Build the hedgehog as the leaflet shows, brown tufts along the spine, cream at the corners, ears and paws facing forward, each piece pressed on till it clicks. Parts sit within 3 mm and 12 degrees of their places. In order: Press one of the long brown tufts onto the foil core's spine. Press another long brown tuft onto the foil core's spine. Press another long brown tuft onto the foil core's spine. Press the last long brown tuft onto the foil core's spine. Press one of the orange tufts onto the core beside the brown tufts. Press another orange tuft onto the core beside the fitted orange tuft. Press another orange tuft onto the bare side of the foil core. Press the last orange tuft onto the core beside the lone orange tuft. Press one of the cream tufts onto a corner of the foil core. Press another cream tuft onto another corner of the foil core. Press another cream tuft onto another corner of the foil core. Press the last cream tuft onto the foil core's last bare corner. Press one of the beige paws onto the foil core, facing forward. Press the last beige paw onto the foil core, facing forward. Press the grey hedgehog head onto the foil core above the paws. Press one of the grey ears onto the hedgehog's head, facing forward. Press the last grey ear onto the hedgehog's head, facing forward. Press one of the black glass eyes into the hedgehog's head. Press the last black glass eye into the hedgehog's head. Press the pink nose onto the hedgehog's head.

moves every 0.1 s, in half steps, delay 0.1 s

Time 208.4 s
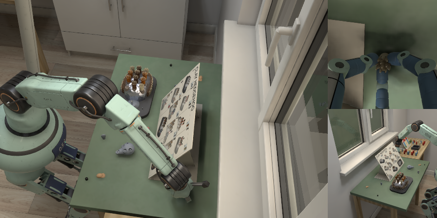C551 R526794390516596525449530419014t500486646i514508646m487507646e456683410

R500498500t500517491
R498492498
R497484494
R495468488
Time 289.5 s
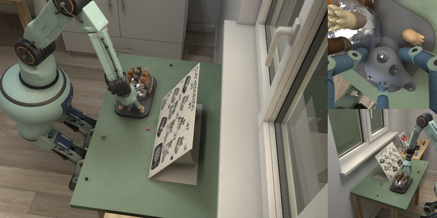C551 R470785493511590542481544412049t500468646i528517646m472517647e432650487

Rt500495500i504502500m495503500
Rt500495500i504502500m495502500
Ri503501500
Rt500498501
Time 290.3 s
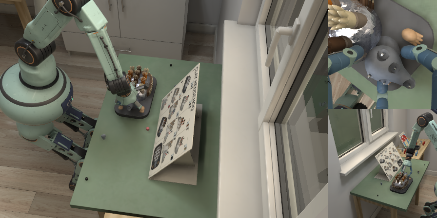C551 R470782492511590542481544412060t500462647i533519646m467519647e430648487

R500446482
R511430489
R527428505498500502500t500503499i497498500m503498499
R543438532492498505500t500507498i493496498m508495498
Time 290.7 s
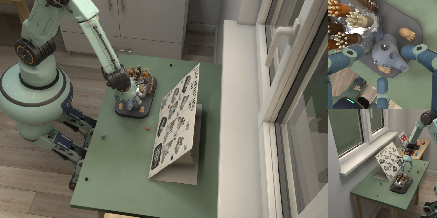C551 R472768490511590542481543412059t500462647i532519646m467519647e421642491

R557454551489496507500t500503500i498498500m503498500
R564468560487498509500t500509498i490494497m511494497
R564486562487498509500t500503501i498499501m502499501
R563500566485498507500t500504499i494497499m506497499
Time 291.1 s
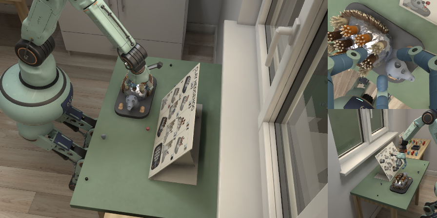C551 R485761502504595532481533407041t500471645i525514645m476514645e423641499

R561508569485498507500t500501502i500500502m500500502
R557510571485498509500t500503499i496498499m504498499
R559512571483498510500t500509497i490494496m510494496
R563514568483498508500t500501500i499500500m501499500
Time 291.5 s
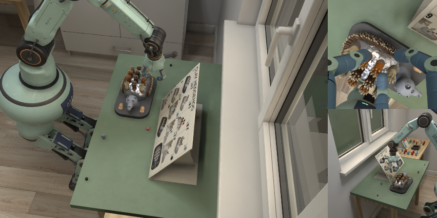C551 R498763517496598520481519404032t500475645i520512644m480511644e433648506

R566522556485498507500t500504500i496498499m505497499
R570534542485498509500t500499502i502501503m499501503
R571546523487498507500t500502501i500500502
R569558509487498507500t500499501m499501501
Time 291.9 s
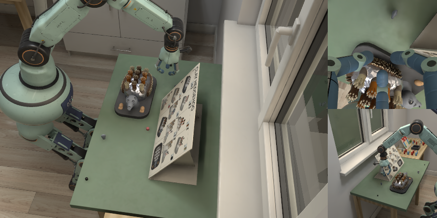C551 R514770526489599508481506402029t500476646i520511646m482511646e448661513

R553560503490498505500t500508497i490494496m510494495
R530558499t500502500i499499500m500500501
R514544497498500498500t500504499i495497498m506497498
R504528498t500496502i503502502m496502502
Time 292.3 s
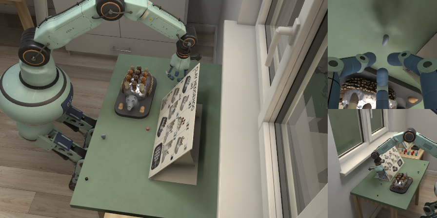C551 R521782526486599503482500402020t500480645i515509645m485509645e457675515

R500514500t500498501i503502501m496502501
Ri504502502
R500502500
hold
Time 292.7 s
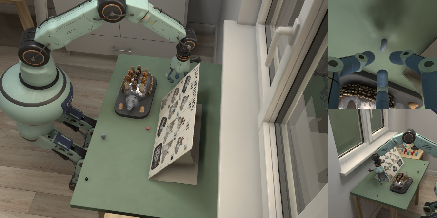C551 R521784526487599503482500402026t500478646i519511647m482511646e457675515

R500500500
R502510500
R504528500
R506540499500502500500
R504542498
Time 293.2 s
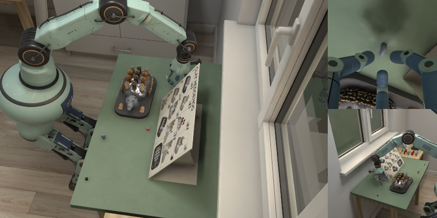C551 R522789526487599503481500402027t500478646i519511647m482511646e459679515

R500534498
R500516500
hold
hold
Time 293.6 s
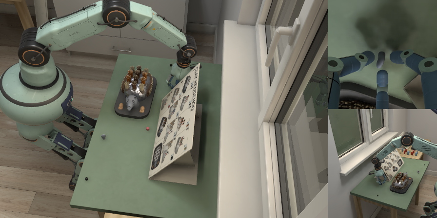C551 R522794526487599503481500402027t500478646i519511647m482511646e461681515

R500500502
R500500504t500504500i496498500m503498500
hold
Rt500504500i495497500m504498500
Rt500504500i495497500m504498500
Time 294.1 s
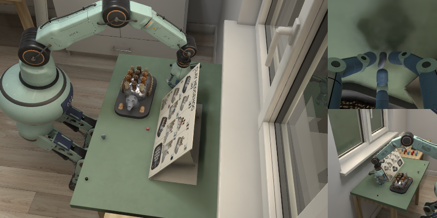C551 R522794526487599503481500402019t500482646i515509647m484509646e461681515

Rt500504501i495497500
Rt500504500i495497499m504498500
Rt500505500i495497500m504498500
Rt500505500i495497500m504498500
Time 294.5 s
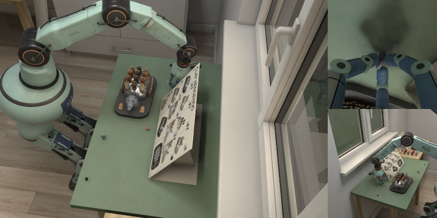C551 R522794526487599503481500402009t500487647i510505647m489507647e461681515

Rt500500499i500500499m504497500
Rt500504497i494496496m505496497
Rt500510495i488493492m511493493
Rt500514493i484490490m514492490
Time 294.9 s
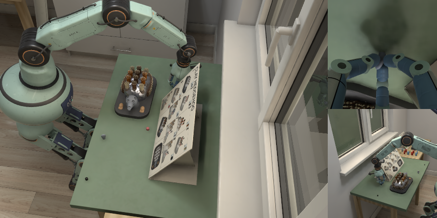C551 R522794526487599503481500402004t500488646i507505646m492505646e461681515

Ri486490490
hold
Rm511491492
Rt500509496i492492495m506494496
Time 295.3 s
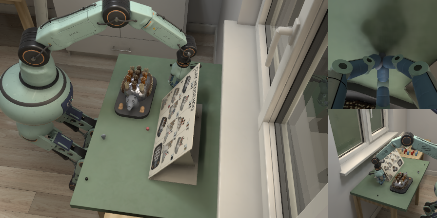C551 R522794526487599503481500402003t500489646i506505646m493506645e461681515

R500492500
R500482500
R500466500t500509495i492491494m506494495
R500450500
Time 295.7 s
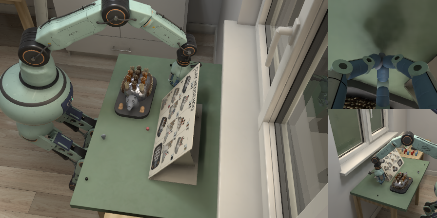C551 R522790526487599503481500402003t500489646i507505646m492506645e459679515

R500428500
R494414501
R474414502
R454424506500500502500t500511495i491490493m507493495
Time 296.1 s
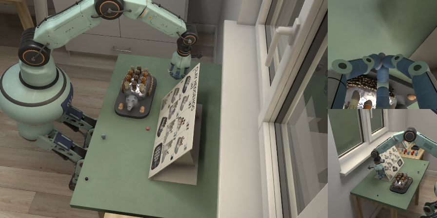C551 R520773527487599503481500402003t500488646i507505646m492505645e453668515

R436434508t500512494i491489492m508492494
R424448505t500513493i489488491m509491493
R418458488t500514493m510491493
R417470468500498504500
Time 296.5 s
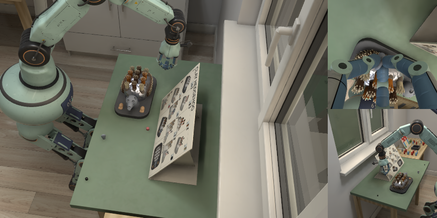C551 R504760526487599503481500402003t500489646i506504646m492505645e439653513

R425482449503496506500t500513493
R432490436503496508500
R435496434503496508500
R435500434503496508500
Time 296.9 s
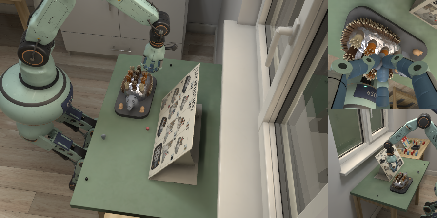C551 R488758514483599505484502401003t500489646i506504646m492505645e429645508

R437500432503494508500
R443504429503494506500
R461522429503496506500
R482542435501496506500i490487491m509491494
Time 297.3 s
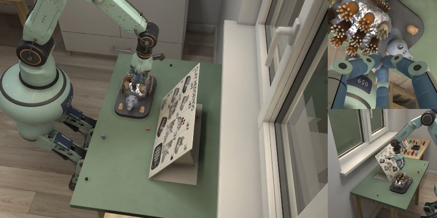C551 R476760499479598507487504401003t500489646i506504646m492505645e424642503

R496554456501496506500
R500554482500496504500
R502540496500498502500
R502522498
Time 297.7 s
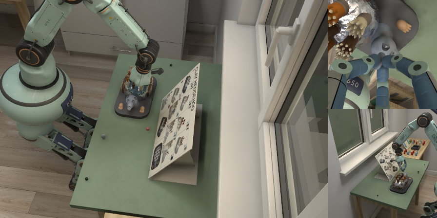C551 R476770493476597507490505401003t500488646i507504646m493505645e432647499

R500510498
R500504500t500514492m507491493
hold
hold
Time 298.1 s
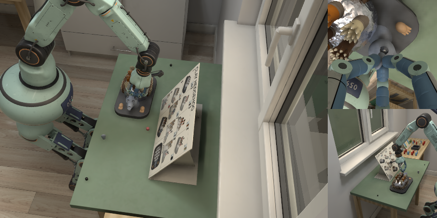C551 R476772493476597507490505401003t500488646i506504646m492505645e433648499

R500500498
R500504496
R500506498
R502506498i491487492m507491495
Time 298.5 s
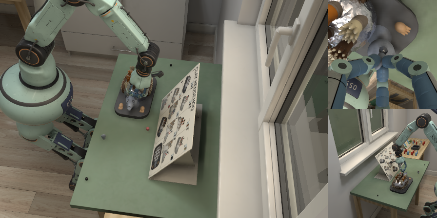C551 R476772492476597507490505401003t500488646i506504645m492505645e433648499

R502504500
R500504500
hold
hold
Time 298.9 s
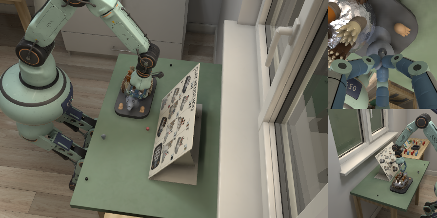C551 R476773492476597507490505401003t500488646i506504646m492505645e433649499

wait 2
R500502500
hold
R502502500i492487492m506491495
R502504500
hold
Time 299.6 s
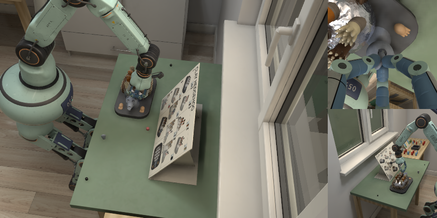C551 R476774492476597507490505401003t500488646i507504646m492505645e434649499

R500504500
hold
R500504500
R500504500t500515492m505490495
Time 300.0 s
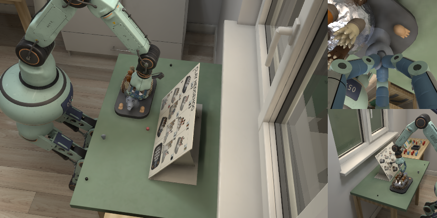C551 R476774492476597507490505401003t500488646i507503645m492505645e434649499

R498504500
R498504500
R498504498
R498504498
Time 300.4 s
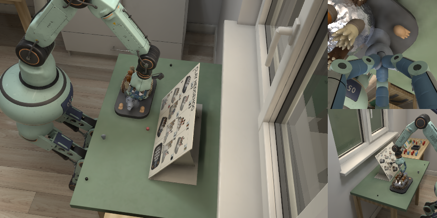C551 R476775492476597507490505401003t500488646i507503645m492504645e435650499

R498504500
R498504500
R498506500
hold
R500500500
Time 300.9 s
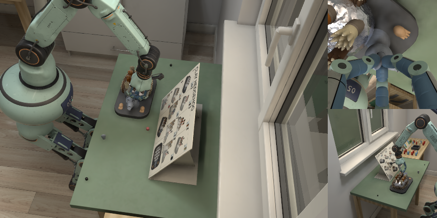C551 R476776492476597507490505401003t500488646i506503645m492504645e435650499

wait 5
R496500498
hold
R498498498t500516491i492488493m504491496
hold
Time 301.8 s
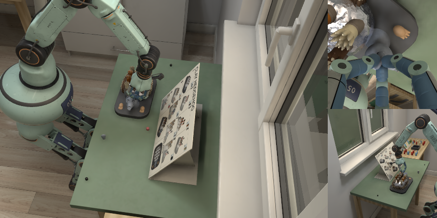C551 R476775492476597507489505401003t500488646i507503646m492504645e435650499

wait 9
R500500500
hold
hold
hold
hold
hold
R500500500
hold
Rt500512494i494493495m503494497
Rt500503498i498498498m501498499
Rt500499500i501500500m499501500
Rt500497500i503501500m497501500
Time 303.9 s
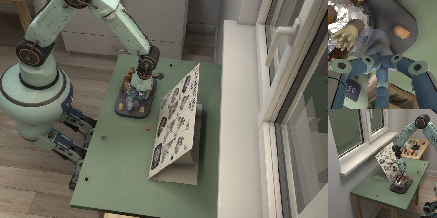C551 R476775492476597507490505401005t500486647i507504646m492505645e435650499

Rt500495500i506503500m495502500
Rt500494500i509505500m493503501
Rt500497500i507504501m495503501
hold
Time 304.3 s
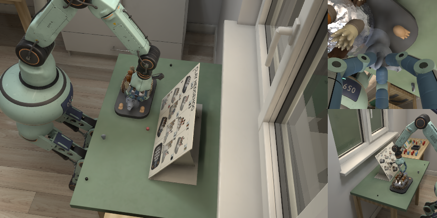C551 R476775492476597507490505401019t500481647i515508646m485508646e435650499

R500498500t500501500i501501501
R498492500m499501500
R496482498
R498466498
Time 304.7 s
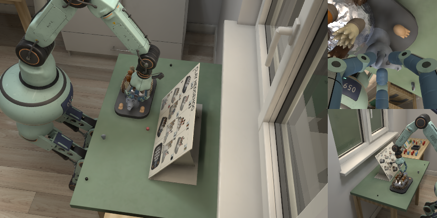C551 R476773492476597507490505401021t500482647i516509647m484509646e433649499

R495456494
R482458478500496498500
R466466459500494496500
R453484446499490494500
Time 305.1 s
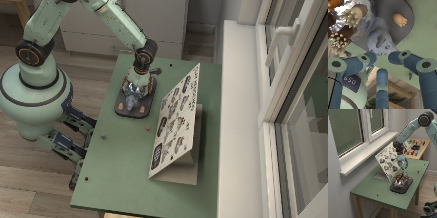C551 R472765487478597506492505400021t500482647i516509647m484509646e425643498

R446504441499486492500t500499500i501500500m499501500
R446512439499484492500
R448510439499484490500t500499500i501501500
R446510437497484490500t500499500
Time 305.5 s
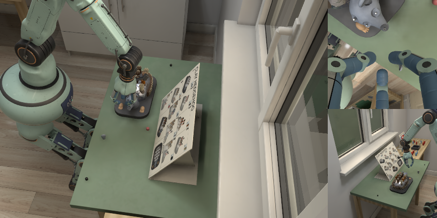C551 R460766473484599504504505400023t500481647i517509647m483510646e418639496

R444512439497482490500t500499500i501501500m499501500
R444516441497482488500
R446522441497484488500t500499500
R453540450499484490500i501500500
